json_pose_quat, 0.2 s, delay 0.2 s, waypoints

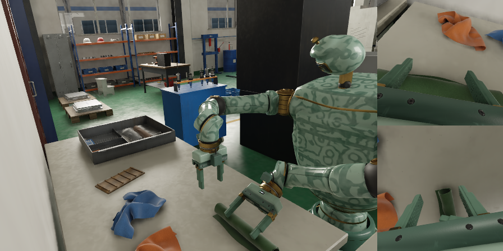R 579 -161 112, 0 0 -100, -100 0 0, 68. L 591 -1 54, 89 0 -45, 0 -100 0, 100. Base. Camera 1004 447 570, -47 -82 -32, -85 52 -7
{"right": {"position": [0.579, -0.161, 0.112], "rotation": [0.000, -0.708, 0.707, -0.001], "gripper": 0.068}, "left": {"position": [0.591, -0.001, 0.054], "rotation": [0.001, -0.853, -0.001, -0.523], "gripper": 0.100}, "base": [0.000, 0.000, 0.000]}

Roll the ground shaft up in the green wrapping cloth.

{"right": {"position": [0.579, -0.162, 0.111], "rotation": [-0.007, -0.708, 0.706, 0.003]}, "left": {"position": [0.588, -0.001, 0.047], "rotation": [0.001, -0.852, -0.001, -0.523]}}
